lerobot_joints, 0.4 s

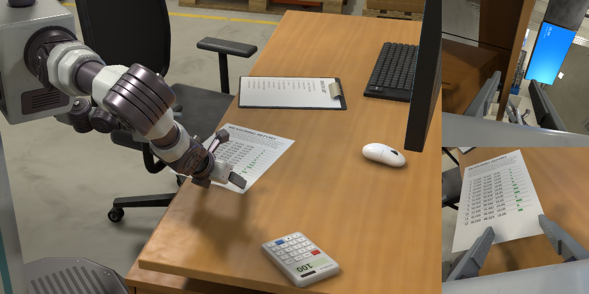R joints -4 104 -50 133 10 -11 -108, 390 -341 16, 64 38 -67, 51 -86 0, 90. L joints -1 32 -51 117 10 -4 109, 436 -14 -6, 71 -70 0, 0 0 100, 56. Torso joints 568. Camera -318 -1574 913, 43 76 -50, 87 -49 0
{"right_j1.pos": -3.6, "right_j2.pos": 103.9, "right_j3.pos": -49.6, "right_j4.pos": 133.1, "right_j5.pos": 10.5, "right_j6.pos": -11.3, "right_j7.pos": -108.3, "right_grip.pos": 86, "left_j1.pos": -0.5, "left_j2.pos": 32.0, "left_j3.pos": -50.6, "left_j4.pos": 116.9, "left_j5.pos": 10.2, "left_j6.pos": -4.1, "left_j7.pos": 108.8, "left_grip.pos": 53, "t1.pos": 567.7}

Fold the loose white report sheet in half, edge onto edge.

{"right_j1.pos": -3.7, "right_j2.pos": 101.6, "right_j3.pos": -45.2, "right_j4.pos": 128.2, "right_j5.pos": 4.0, "right_j6.pos": 2.6, "right_j7.pos": -115.5, "right_grip.pos": 87, "left_j1.pos": -0.5, "left_j2.pos": 32.0, "left_j3.pos": -50.6, "left_j4.pos": 116.9, "left_j5.pos": 10.2, "left_j6.pos": -4.1, "left_j7.pos": 108.8, "left_grip.pos": 53, "t1.pos": 567.5}
